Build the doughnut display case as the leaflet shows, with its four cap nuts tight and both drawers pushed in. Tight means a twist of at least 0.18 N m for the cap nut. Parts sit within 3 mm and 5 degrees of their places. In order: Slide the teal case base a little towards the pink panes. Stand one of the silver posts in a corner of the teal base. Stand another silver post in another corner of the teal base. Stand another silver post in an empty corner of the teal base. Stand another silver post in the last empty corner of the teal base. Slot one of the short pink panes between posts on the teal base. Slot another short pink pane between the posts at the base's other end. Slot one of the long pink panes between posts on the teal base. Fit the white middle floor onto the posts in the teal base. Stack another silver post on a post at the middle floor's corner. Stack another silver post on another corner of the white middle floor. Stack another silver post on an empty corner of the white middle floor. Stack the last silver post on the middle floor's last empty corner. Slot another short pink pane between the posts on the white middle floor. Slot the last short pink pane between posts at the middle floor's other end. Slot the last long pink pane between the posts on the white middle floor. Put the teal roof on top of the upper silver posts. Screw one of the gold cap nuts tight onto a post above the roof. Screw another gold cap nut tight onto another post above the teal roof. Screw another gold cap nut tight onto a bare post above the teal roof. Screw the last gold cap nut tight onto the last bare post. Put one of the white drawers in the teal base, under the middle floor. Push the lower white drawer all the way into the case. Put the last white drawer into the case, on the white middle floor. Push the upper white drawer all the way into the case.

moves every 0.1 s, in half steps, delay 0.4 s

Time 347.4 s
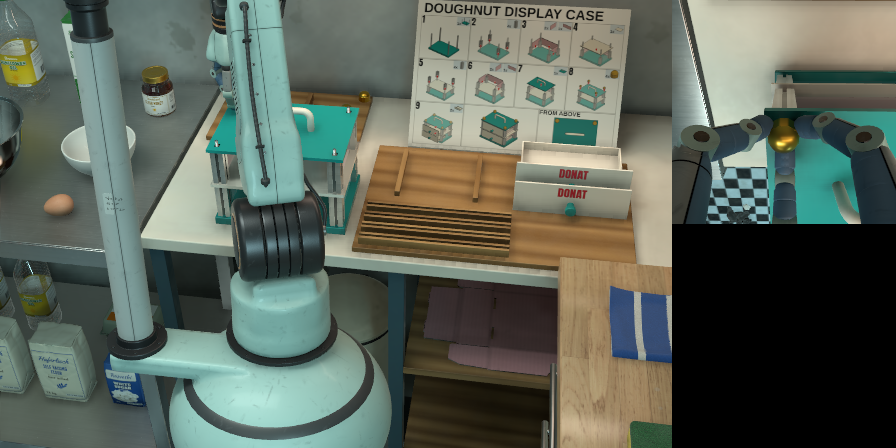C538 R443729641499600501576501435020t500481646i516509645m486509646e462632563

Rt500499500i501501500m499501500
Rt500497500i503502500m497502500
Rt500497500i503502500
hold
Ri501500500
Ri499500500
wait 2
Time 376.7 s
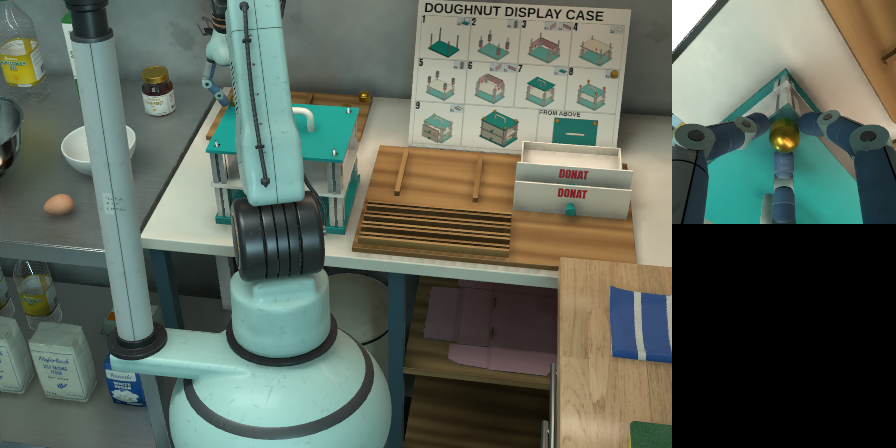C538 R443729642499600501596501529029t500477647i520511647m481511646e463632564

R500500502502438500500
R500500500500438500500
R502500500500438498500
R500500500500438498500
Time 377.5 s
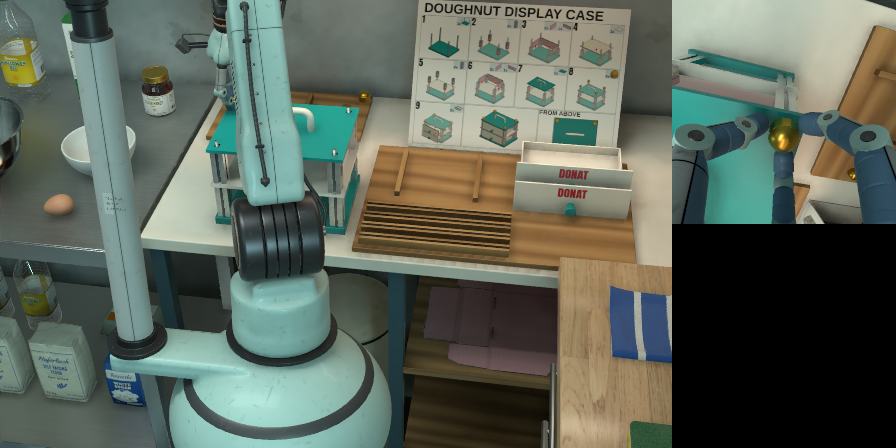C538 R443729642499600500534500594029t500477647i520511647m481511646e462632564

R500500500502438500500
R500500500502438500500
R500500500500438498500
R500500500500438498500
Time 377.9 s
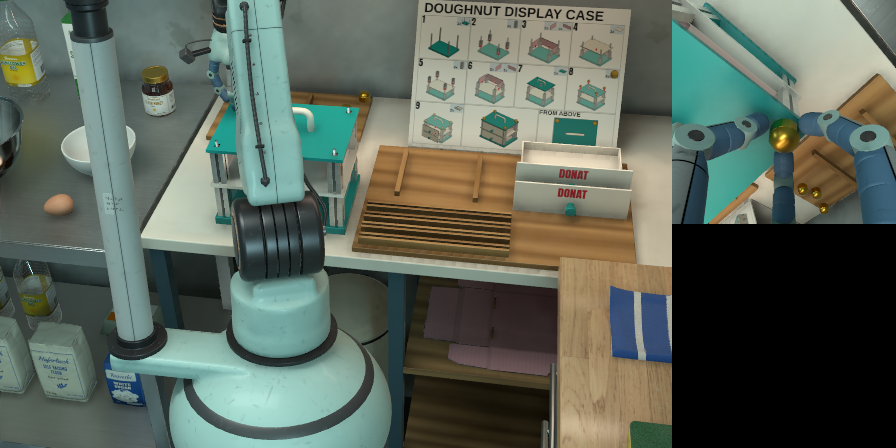C538 R443729642499600500488500599029t500477647i520511647m481511646e462632564

R500500500500438500500
R500500500500444500500
R500500500500468500500
hold
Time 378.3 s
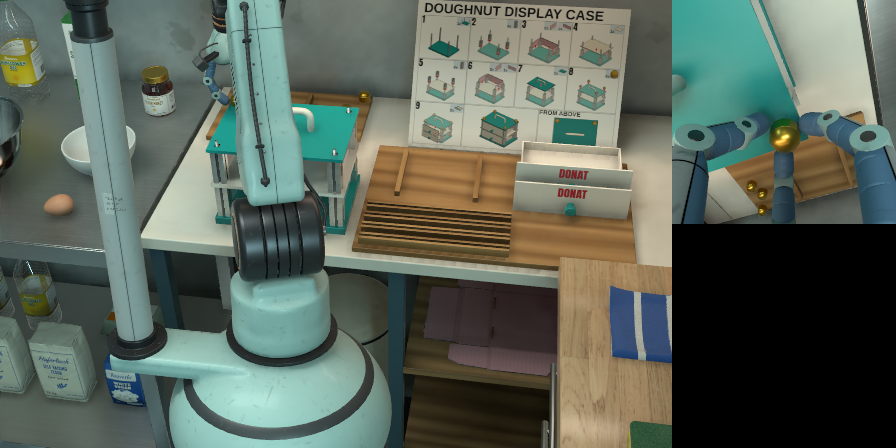C538 R443729642500600500445500583029t500477647i520511647m481511646e462632564

hold
R500500500500500500500
hold
hold
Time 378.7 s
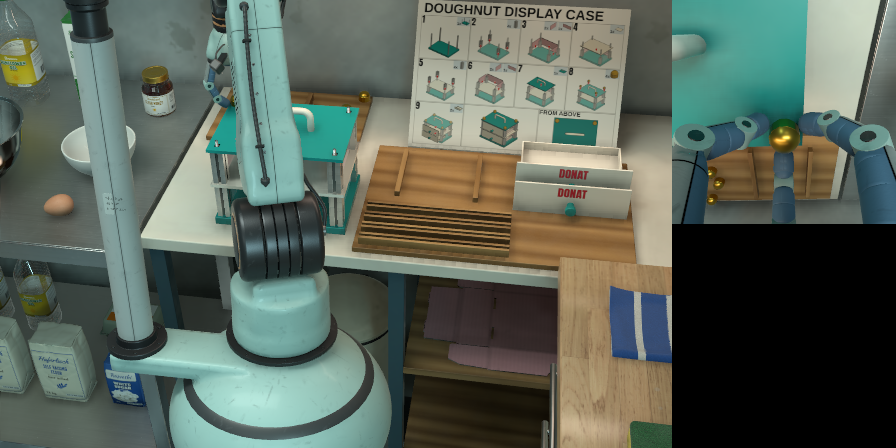C538 R443729642499600500425499566029t500477647i520511647m481511646e462632564

hold
Rt500505500i496497500m504498500
hold
Rt500505500i495497500m504498500
Rt500501500i495498500m500500499
Rt500503498i496498498m504498498
Rt500507497i492496496m509495496
Ri492496495
hold
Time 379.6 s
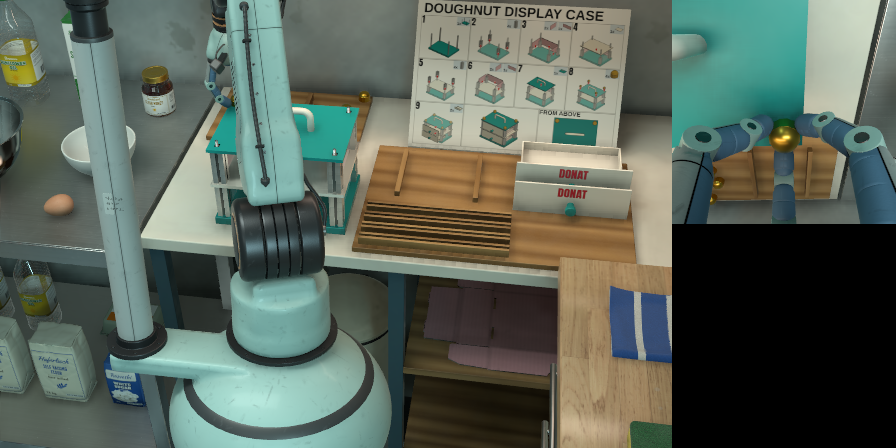C538 R443729642499600500425499566022t500481647i516509647m483510646e462632564

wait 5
Ri492495496m509495496
Rt500507497i491495496
hold
hold
hold
Ri490495495m510495495
hold
hold
Rt500508496i490494495m510494495
hold
Ri489494495m511494495
hold
hold
R500500500500508500500
R500500500500536500500
R500500500500564500500
R498500498500578500500
R498500498500580500500
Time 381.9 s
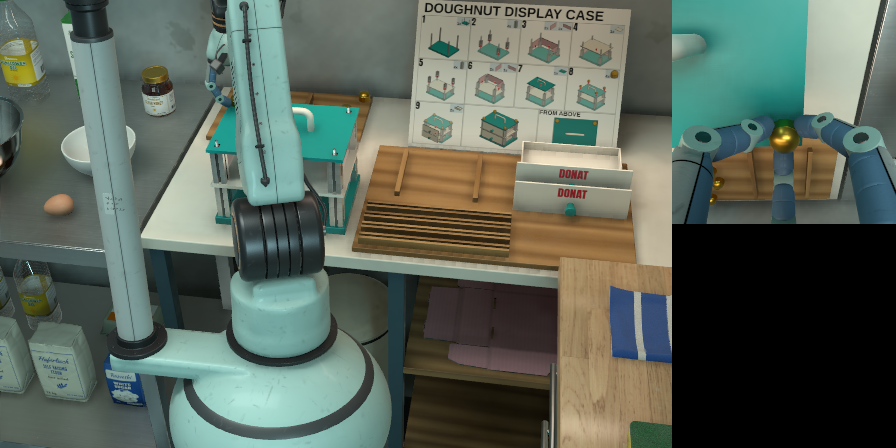C538 R443729642499600500427499568020t500482646i516509646m484509646e462632564

R500500500500580502500
R500500500498580502500
R500500500498580500500
R500500500500580500500
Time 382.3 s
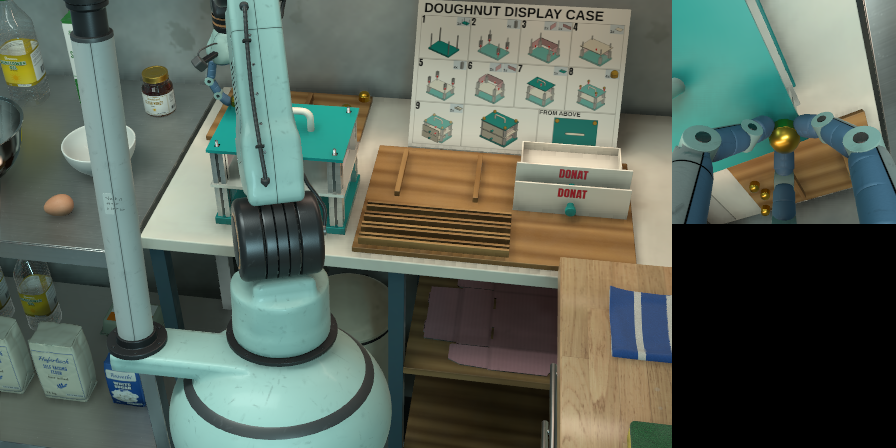C538 R443729642499600500471499596020t500482646i516508646m484509646e462632564

R500500500500580500500
R500500500500578502500
R498500500500580502500i488495494m509493495
R500500500500580500500
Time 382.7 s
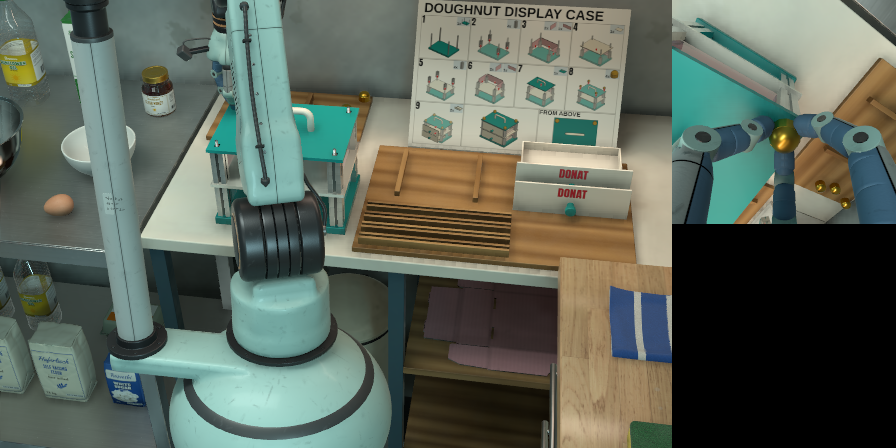C538 R443729642499600500530500595020t500482646i516508647m484509646e462632564

R500500500498580500500
R500500500498578502500
R500500500500580502500
R500500500500582500500
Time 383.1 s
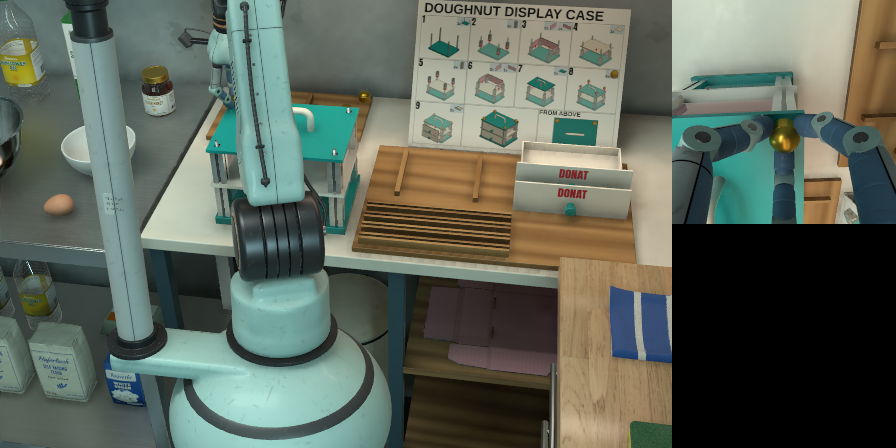C538 R443729642499600501579500562020t500482646i516508646m484509646e462632564

R498500500500580500500
R498500500500580502500
R500500500500580502500
R500500500498580500500
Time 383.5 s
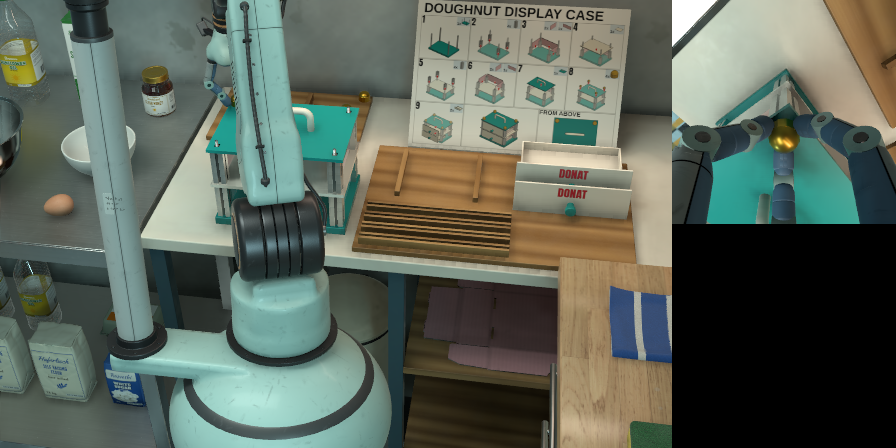C538 R443729642499600501600501507020t500482646i516508646m484509646e463632564

R500500500498572500500
R500500500500542500500
Rt500506498i491498497m506495497
R500500500500502500500
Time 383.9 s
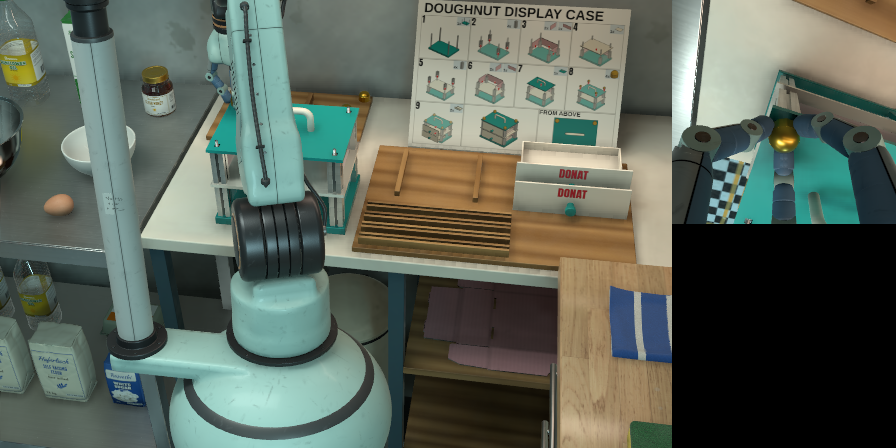C538 R443729642499600501586502449020t500482646i516508646m484509646e462632563

Ri491498496
hold
R500500500t500504498i494498498m504496498
Rt500501499i498499499m501499499
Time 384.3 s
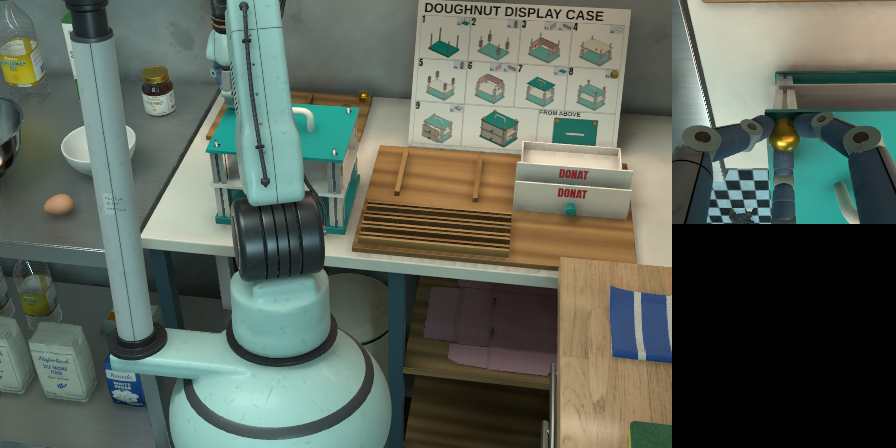C538 R443729642499600501575501434020t500482647i516509646m484509646e462632563

Rt500499500i501500500m499501500
Rt500497500i503502500m497502500
Rt500497500
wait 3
Ri501500500
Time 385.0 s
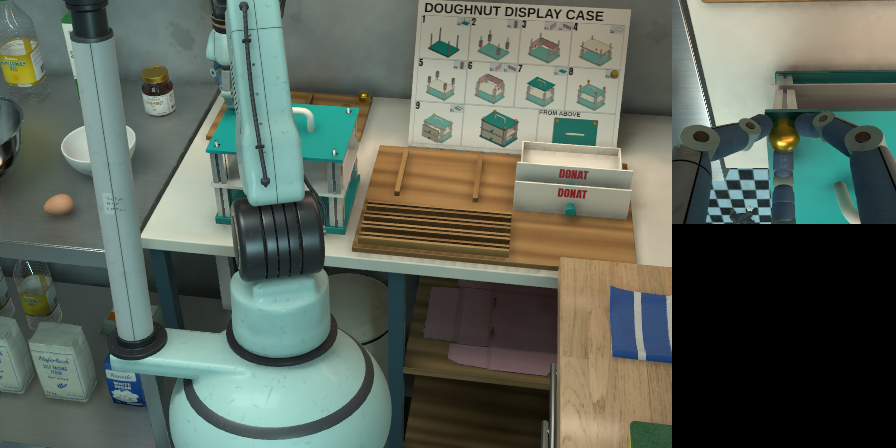C538 R443729642499600501575501434025t500479647i518510646m482510646e462632563

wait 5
R500500500500494500500
R500500500500472500500
R500500500500450500500
R500500500500440500500
R500500500502438500500i500501500
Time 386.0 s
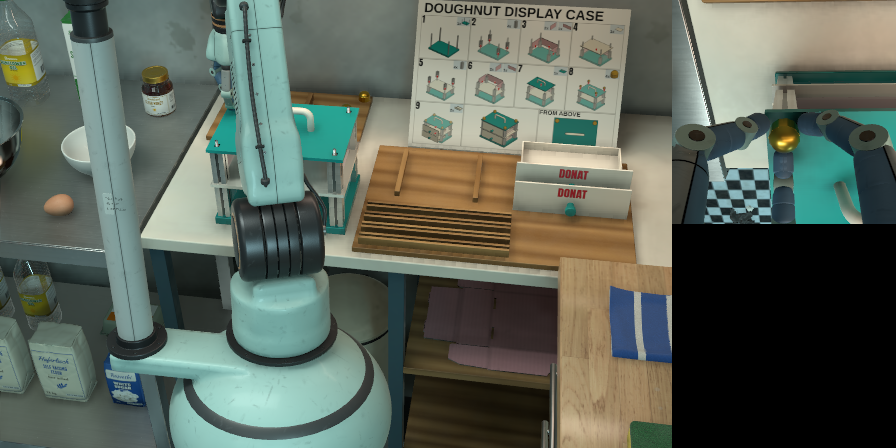C538 R443729642499600501576501435028t500478647i519510646m481510646e462632563

R502500500502438498500
R502500500500438498500
R500500500500438500500
R500500500500438500500m500501500
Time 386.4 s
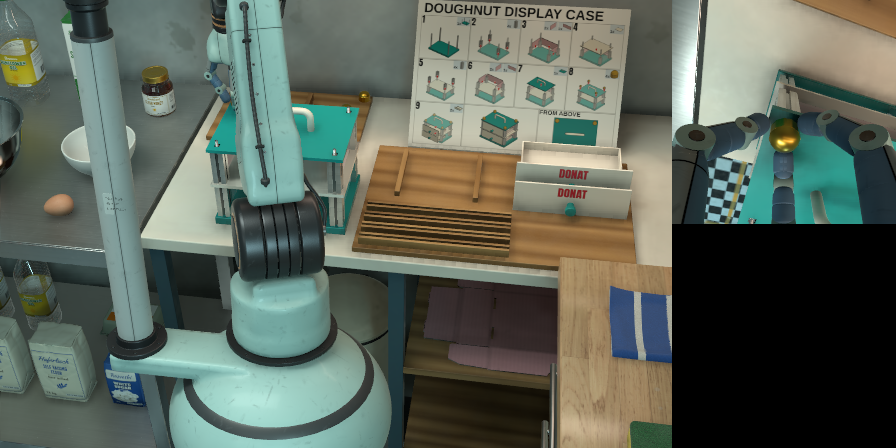C538 R443729642499600502596502471028t500478647i519511646m481510646e462632563

R500500500500438500500
R500500500500438500500
R500500502500438500500
R500500500500438500500
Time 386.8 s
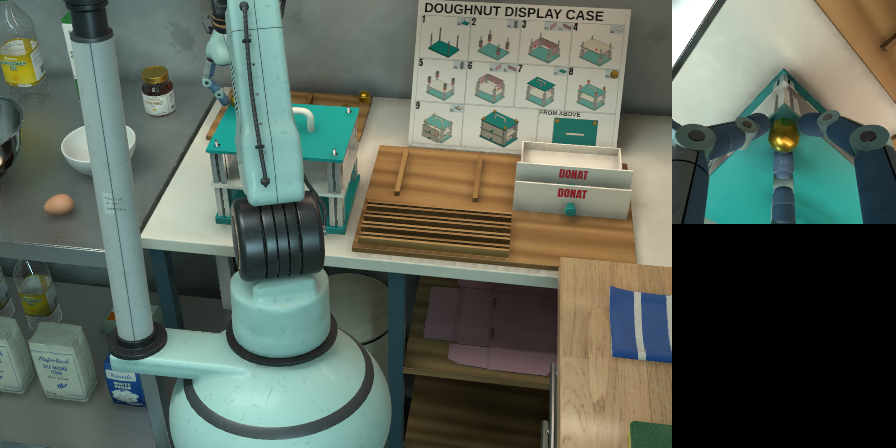C538 R443729642499600501598501518028t500478647i519511646m481511646e462632563

R500502500502438500500
R500500500502438498500
R500500500500438498500
R500500500500438500500t500499500
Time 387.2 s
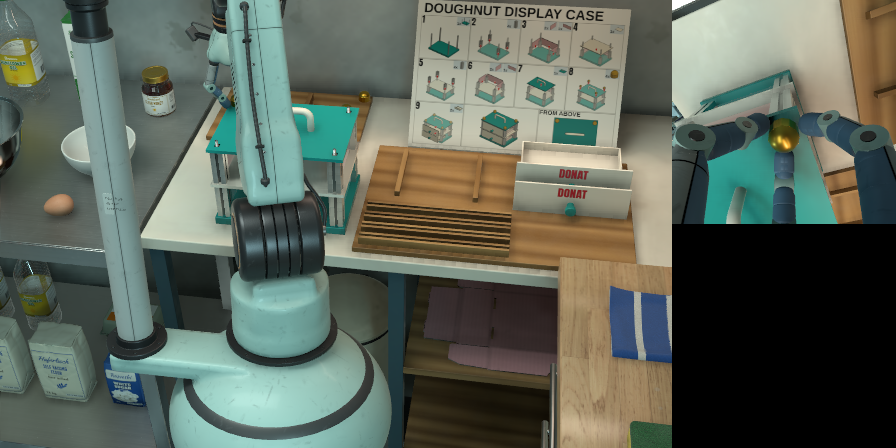C538 R443729642499600501580501560028t500478647i519511646m481511646e463632564

R500500500500440500500
R500500500500440500500
R500500500500438500500
R500500500500438500500
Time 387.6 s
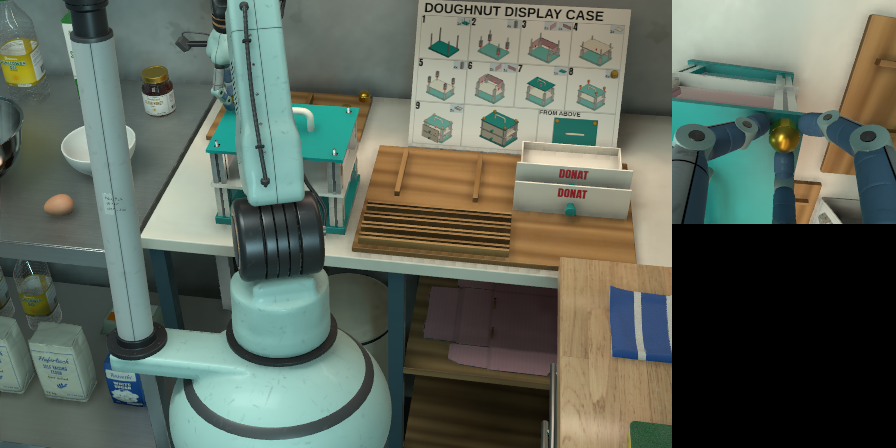C538 R443729642499600501544500590028t500478647i519511646m481511646e463632564

R500500500502438498500
R500500500502438498500
R500500500500438500500
R500500502500438500500
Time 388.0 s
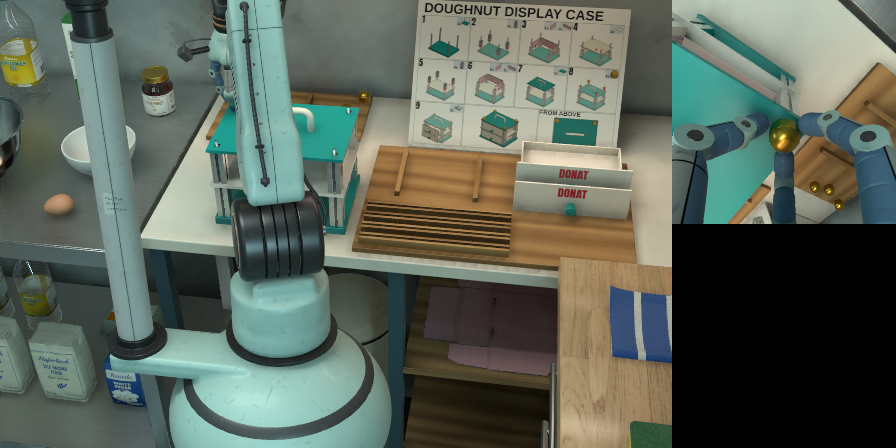C538 R443729642498600500500500600029t500477647i519511646m481511646e463632564

R500500502500438500500
R500500500500438498500
R500500500500444498500
R500500500500466500500
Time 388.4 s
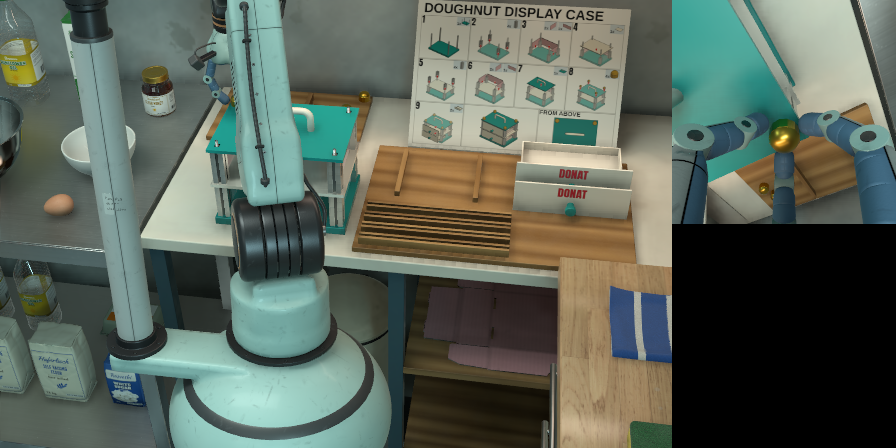C538 R443729642499600501455499589029t500477647i519511646m481511646e462632564

hold
hold
hold
hold
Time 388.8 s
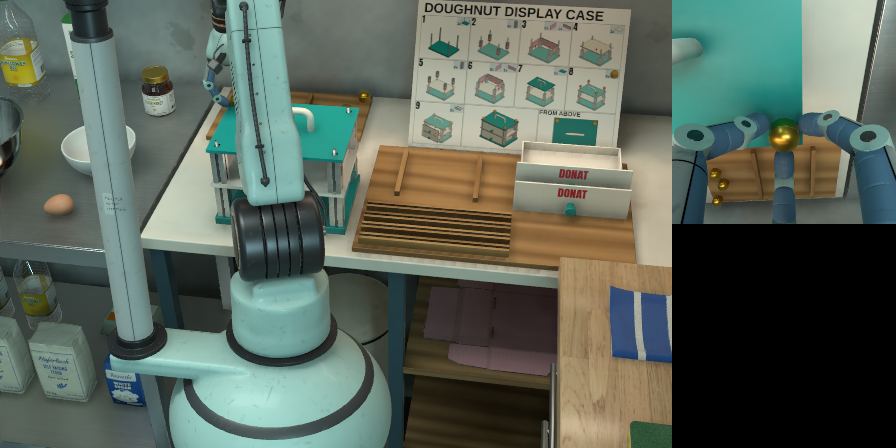C538 R443729642499600500425499566029t500477647i519511646m481511646e462632564

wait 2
Rt500505500i496498500m503498500
hold
Rt500505500i496498500m503498500
Rt500501500i496497500m504498500
Rt500502499i497498499m502499499
Rt500506497i493496496m506496497
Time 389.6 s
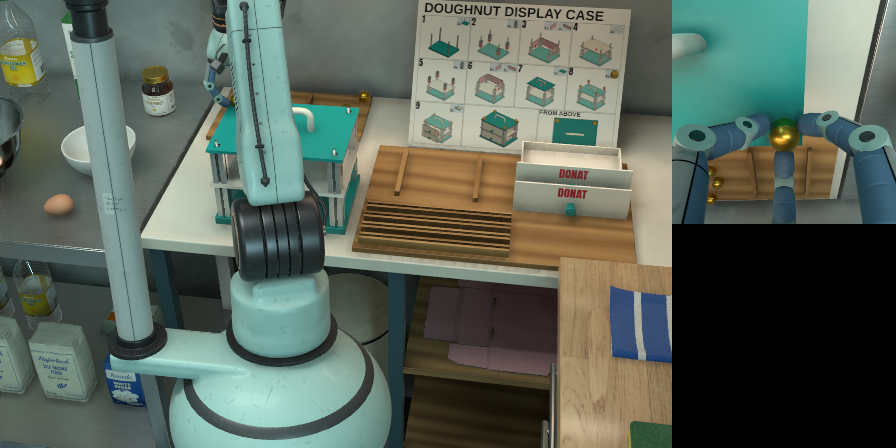C538 R443729642499600500425499566023t500481647i517510647m483510646e462632564

Rt500509496i489494494m510494495
Rm510494495
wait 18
R500500500500508500500
R500500498500536500500
R500500498500564500500
R500500500500576500500
R500500500500580502500
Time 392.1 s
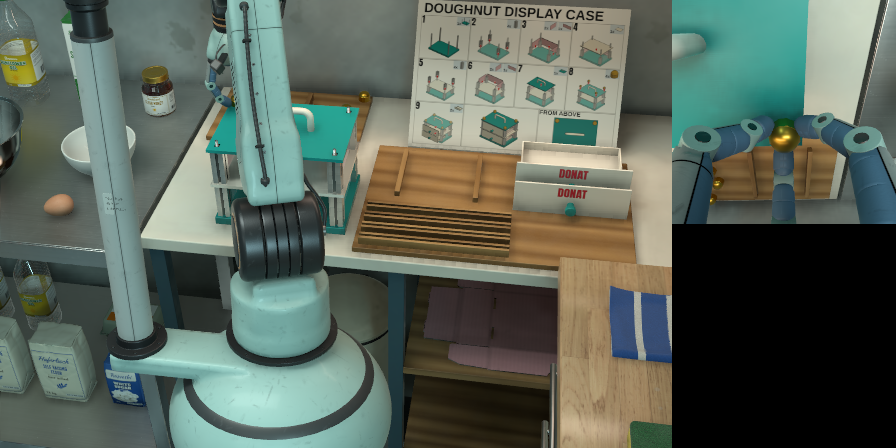C538 R443729642499600500425499567020t500482646i516509646m484509646e462632564

R500500500500580502500
R500500500500580500500
R500500500498580500500
R500500500500580502500
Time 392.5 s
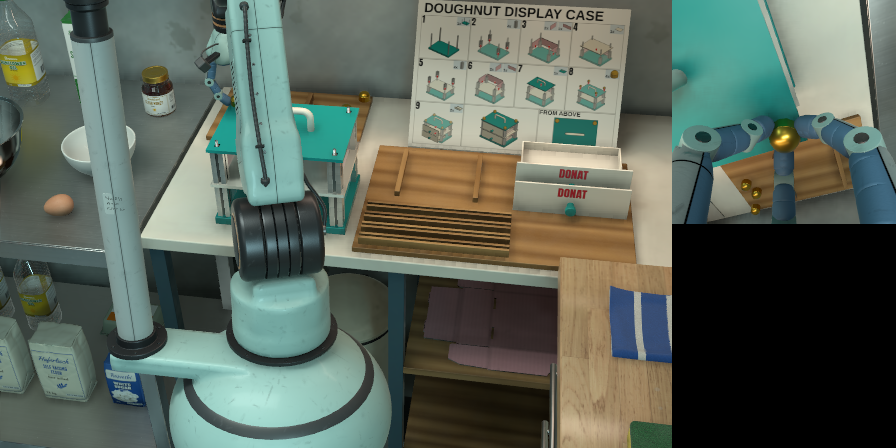C538 R443729642499600501464499593020t500482646i516509646m484509646e462632564

R500500500500578502500
R500500498500580500500
R500500500498580500500
R500500500500580502500
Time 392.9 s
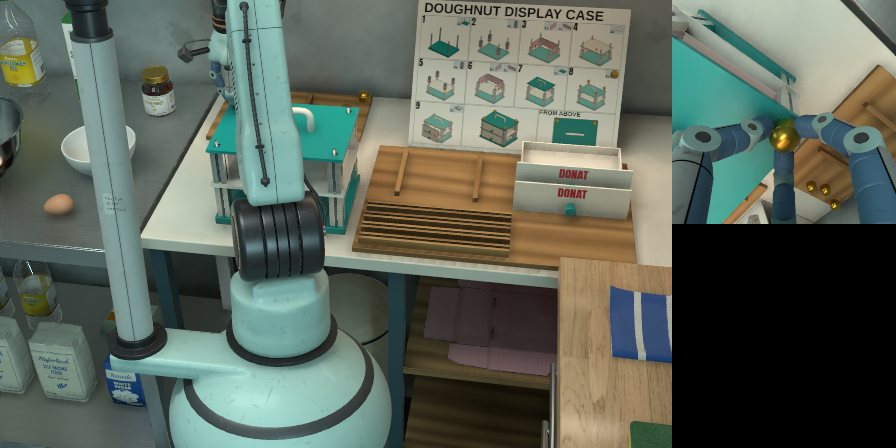C538 R443729642499600501523500597020t500482646i516509646m484509646e463632564

R500500500500580502500
R500500500500580500500
R500500500498578500500
R500500500500580500500
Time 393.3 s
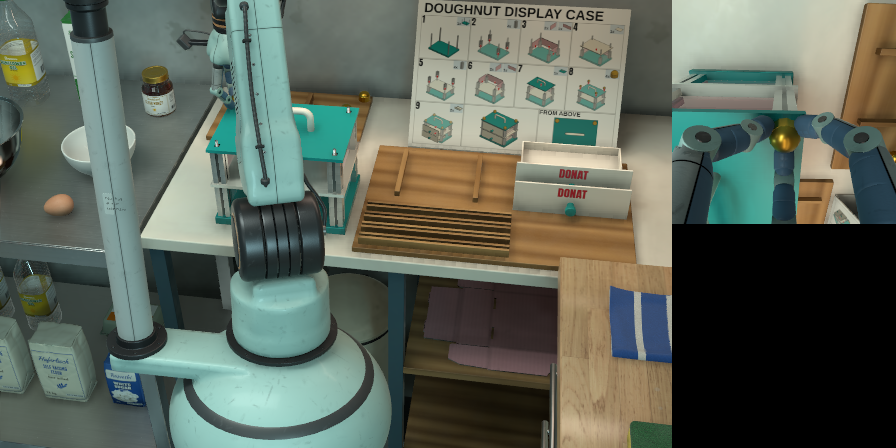C538 R443729642499600501573500568020t500482646i516509646m484509646e463632563

R500500500500580500500
R500500500500578502500
R500500500500580502500
R500500500498580500500
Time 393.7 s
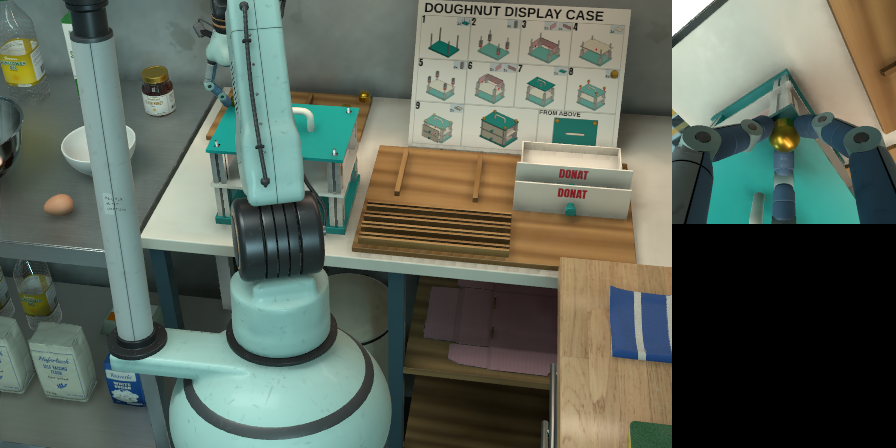C538 R443729642499600501599501514020t500482646i516509646m484509646e462632563

R500500500498574500500
R500500500500544500500
hold
R500500500500502500500
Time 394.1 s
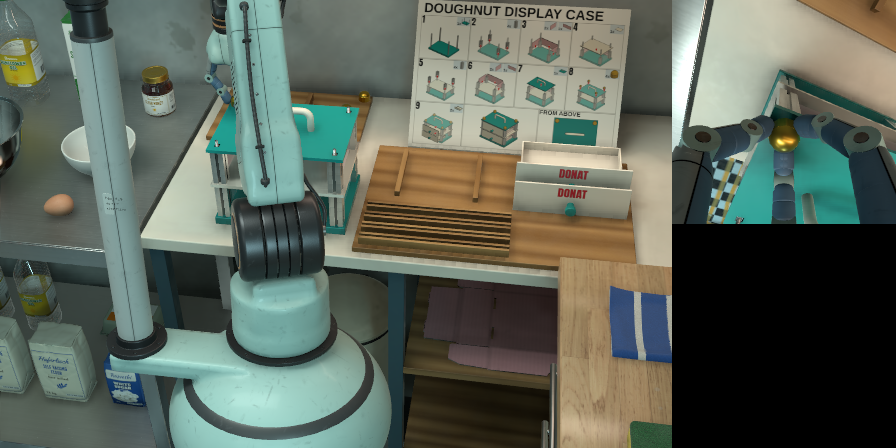C538 R443729642499600502590501457020t500482646i516509646m484509646e462632563

Ri489496494m508494495
hold
Rt500506498i492497497m506496497
Rt500502499i498498499m502499499
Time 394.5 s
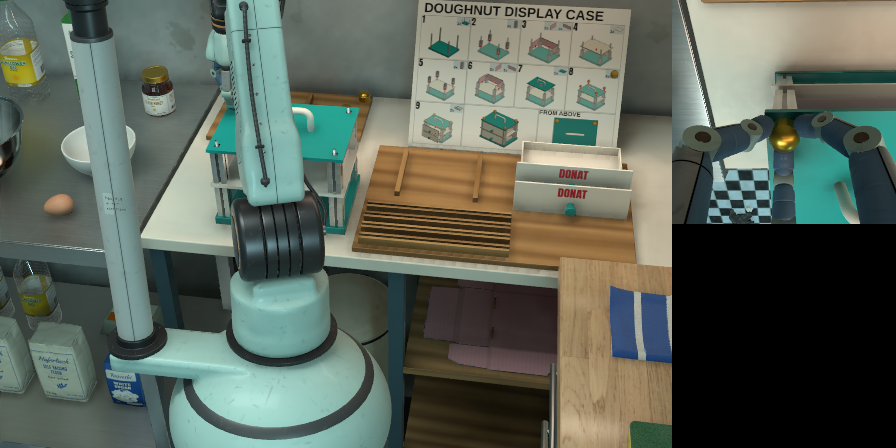C538 R443729642500600502575501434020t500482646i516509646m484509646e462632563

Rt500498500i501500500m499501500
Rt500496500i503501500m497502500
hold
Rm499501500
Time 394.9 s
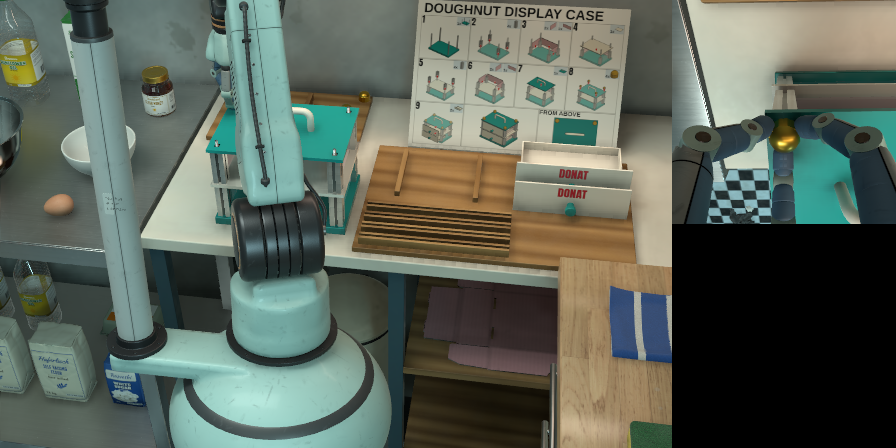C538 R443729642500600501575501434021t500482646i516509646m483509646e462632563

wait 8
R500500500500494500500
R500500500500472500500
R500500500500450500500
R500500500500440500500
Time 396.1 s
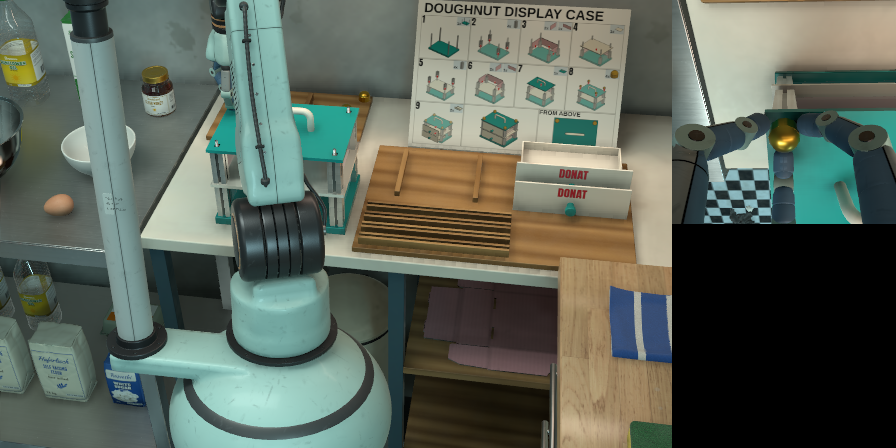C538 R443729642500600501575501434027t500478646i518510646m481510646e462632563

R500500500500438500500
R500500500502438498500
R502500500502438498500
R500500500500438500500
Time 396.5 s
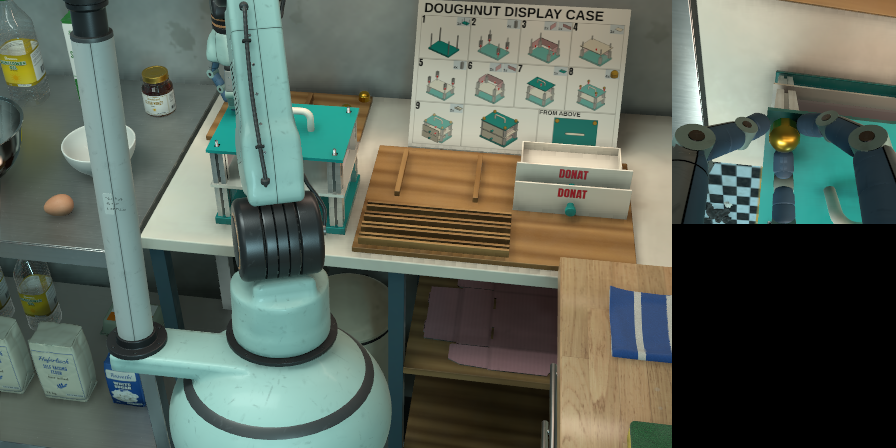C538 R443729642499600501589501455027t500478646i519510646m481510646e462632563

R500500502500438500500i501500500
R500500502500438500500i501501500
R500500500500438500500m499501500
R502500498500440500500
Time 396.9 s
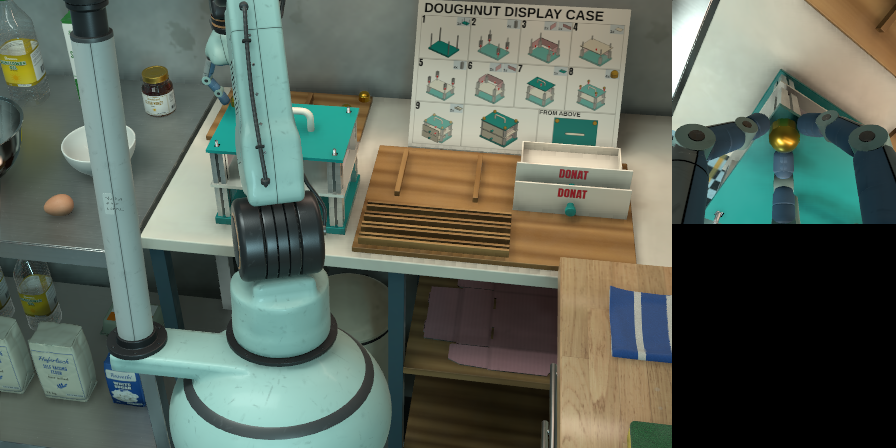C538 R443729642500600502600500500027t500478646i519510646m481510646e462632563

R502500500500440500500m499501501
R500500500500438498500
R500500500500438498500
R500502500500438500500
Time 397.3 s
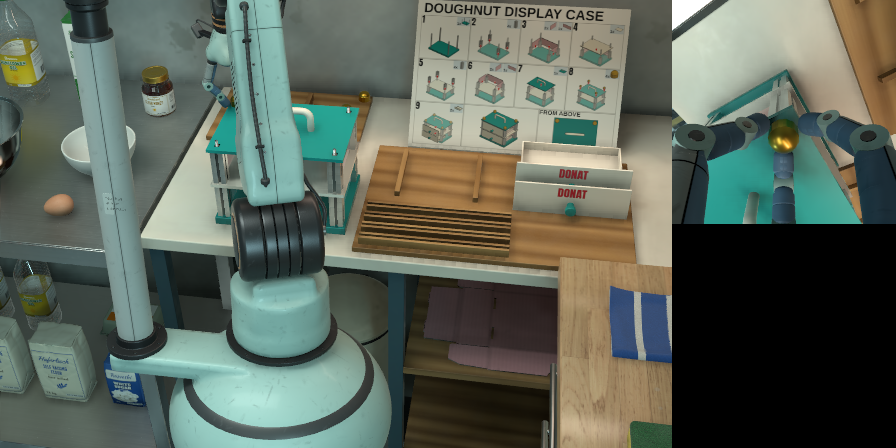C538 R443729642499600502589500545028t500478646i519511646m481511646e463632563

R500502500500438500500
R500502502502438500500
R498500502502438500500
R500500500500440500500t500499500
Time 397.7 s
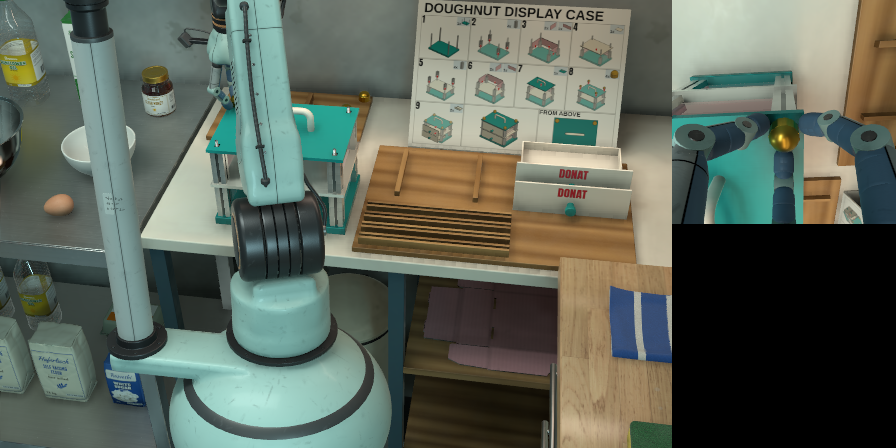C538 R443729642499600501560500580029t500478646i520511646m480511647e463632564

R500502500500438500500
R500502500500438500500
R500502500500438500500
R500502500500438498500
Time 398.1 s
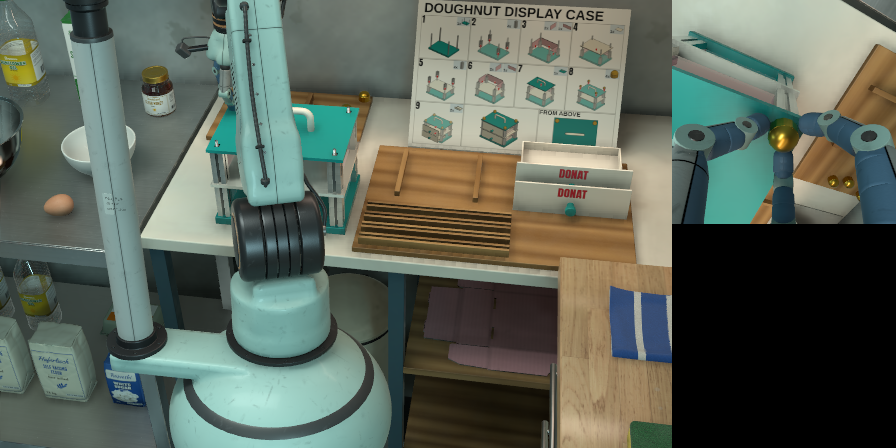C538 R443729642499600501517499599029t500478646i520511646m480511647e463632563

R500500500500438498500m500502500
R500500502500438500500
R500500502500438500500
R500500500502444500500m499500500
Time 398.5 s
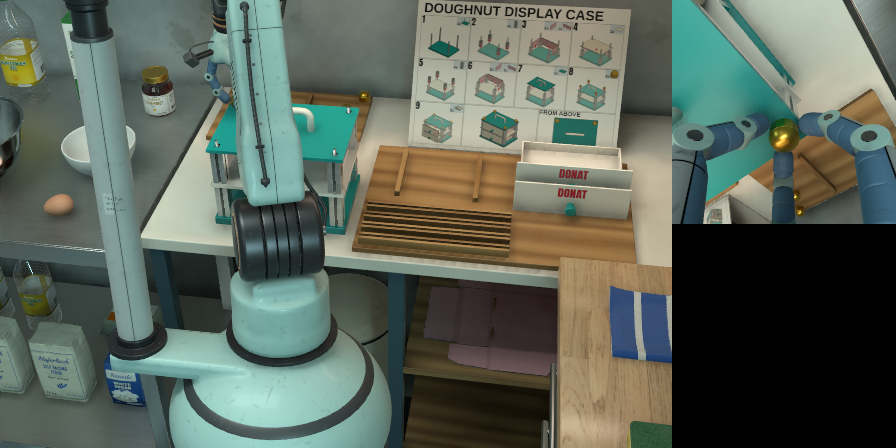C538 R443729642498600501471499596029t500477646i520511646m481511646e462632564

R498500500502468500500m500499500
R500500500500490500500
hold
hold
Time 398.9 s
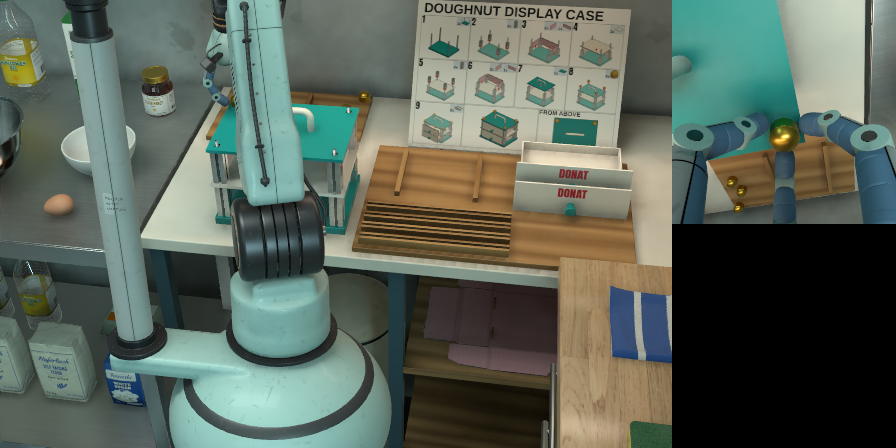C538 R443729642499600500431499573029t500477646i520511646m481512646e462632564

hold
hold
hold
Rt500504500i496498500m504498500
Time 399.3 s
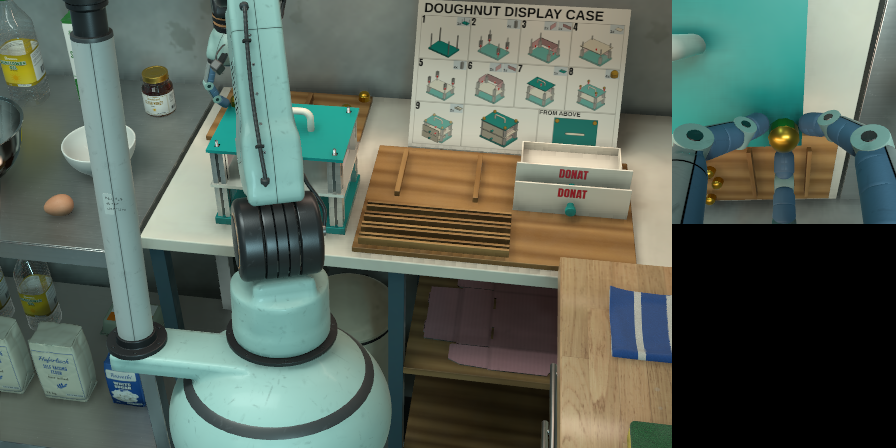C538 R443729642499600500425499566029t500477646i520511646m481511646e462632564

hold
Rt500504500m504497500
Rt500504500i496498500m500499500
Rt500501500i498499500m502498499
Rt500504498i494497497m507496497
Rt500507497i491494495m510494495
Rt500505497i493496496m508495496
hold
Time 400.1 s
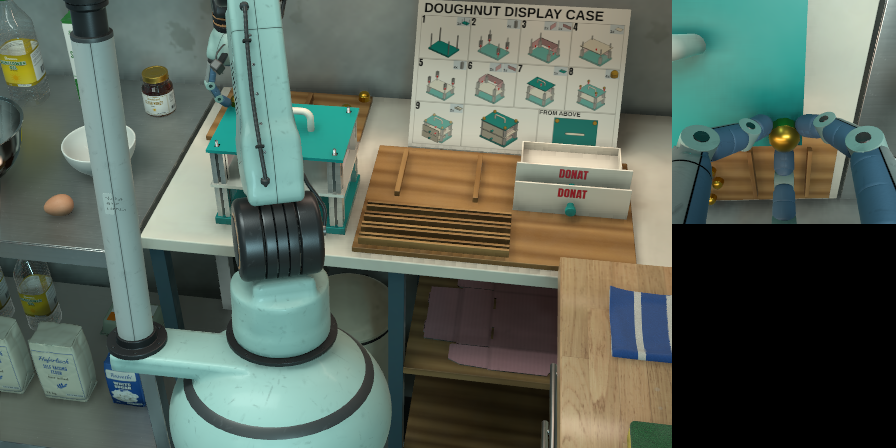C538 R443729642499600500425499566021t500481646i516509646m484509647e462632564

hold
hold
R500500500
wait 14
R500500500500508500500
R500500500500536500500
R500500500500564500500
R500500500500578502500
R500500500498580502500
R500500500498580500500t500507498i491496496m508495496
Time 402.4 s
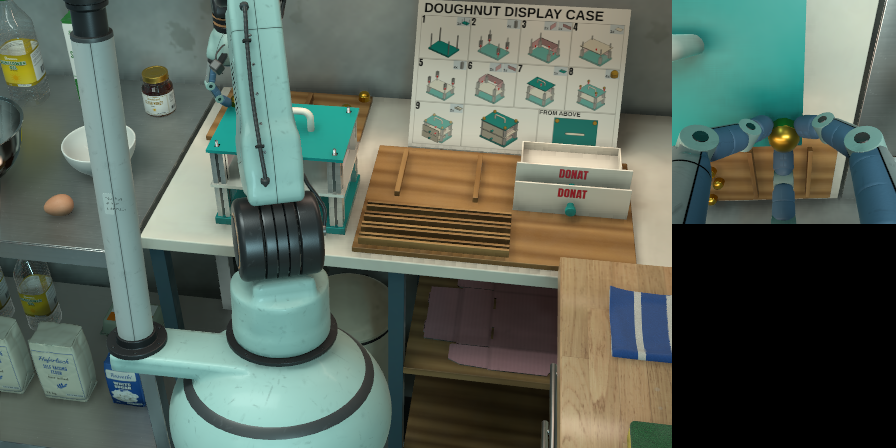C538 R443729642499600501429499570020t500481646i516509646m484509646e462632564

R500500500500580500500t500508497i490496495m509494495
R500500498500578502500t500507497i491496496m508495496
R500500500500580502500t500505498i493497497m506496497
R500500500500580500500
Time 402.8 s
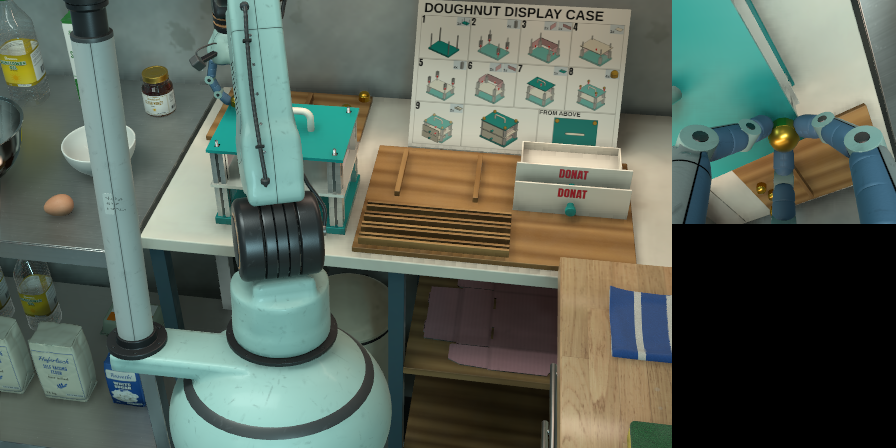C538 R443729642499600501479499598020t500481646i516509646m485509646e462632564

R498500500500580500500i492497497m507495497
R500500500500580502500m506495497
R500500500500580502500
R500500500498580500500t500506497i491496496m508495496
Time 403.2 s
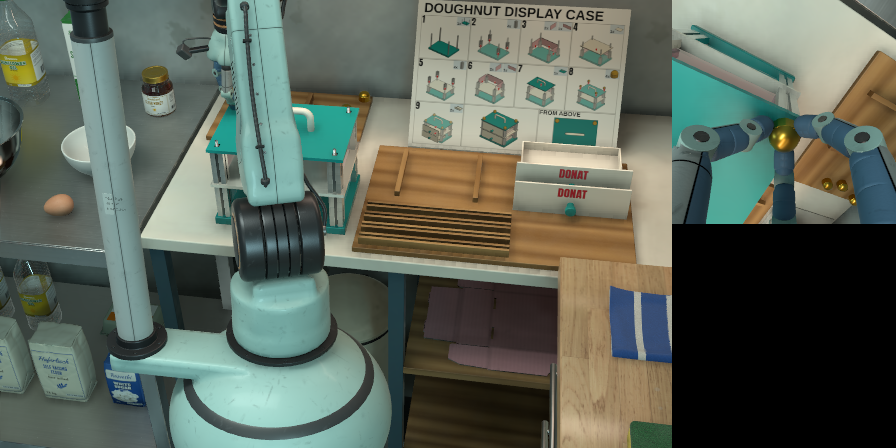C538 R443729642499600501537499593020t500481646i516509646m485509646e463632563

R500500500498580500500t500505498i493497497m506496497
R500500498500580502500t500506498i492497496m507495497
R500500498500580502500t500507497i491496495m508495496
R500500500500580500500t500506498i492497496m506495497
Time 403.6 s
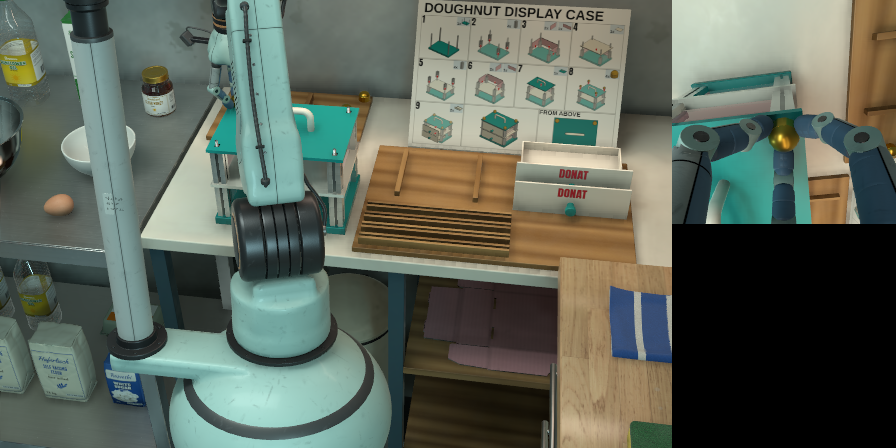C538 R443729642499600502583500556020t500481646i516509646m484509646e462632563

R498500500500580500500t500507497i490496495m507495496
R498500500500580500500t500505498i492498497m505495498
R500500500500580502500
R500500500500572502500
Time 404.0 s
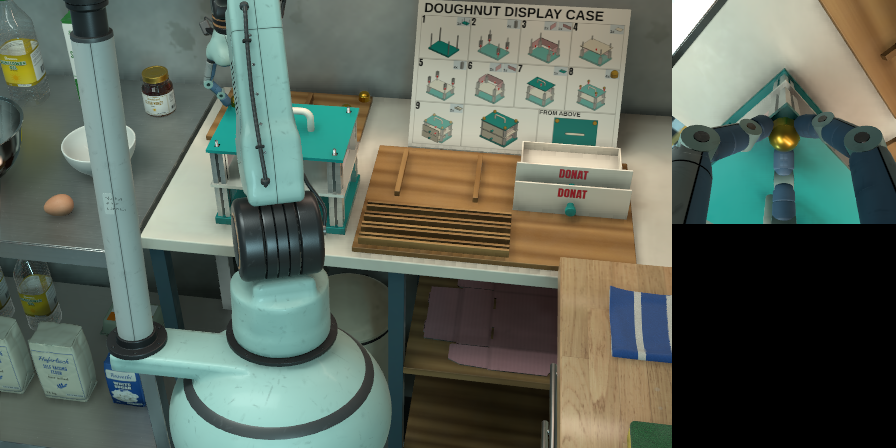C538 R443729642499600501600501500020t500481646i516508646m485509646e462632563

R500502500500544500500m504494497
hold
Rt500506497i490499496m504493497
Rt500507497i489498496m505493497
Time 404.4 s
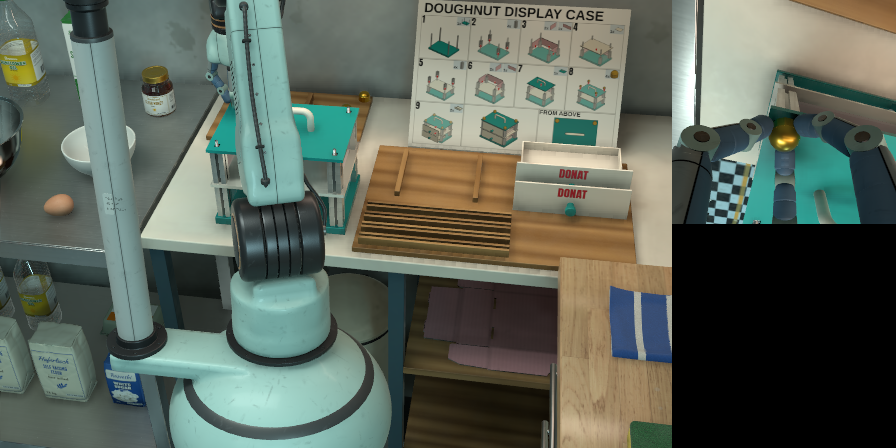C538 R443729642499600502583501444020t500481646i517508646m485509646e462632563

R500500500t500505498i492499497m504494498
Rt500501499i498499499m501499499
Rt500499500i502500500m499501500
Rt500497500i503501500m498502500
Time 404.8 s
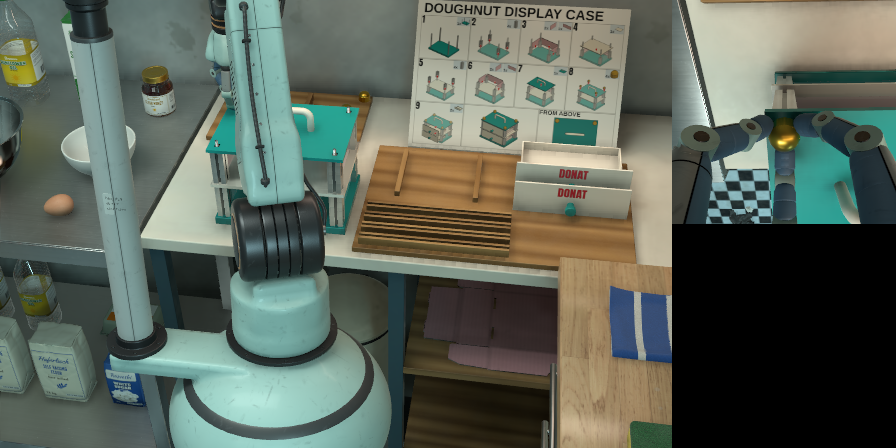C538 R443729642500600502575501434020t500481646i516508646m485509646e462632563

Rt500498500
hold
Ri501500500
Rm499501500
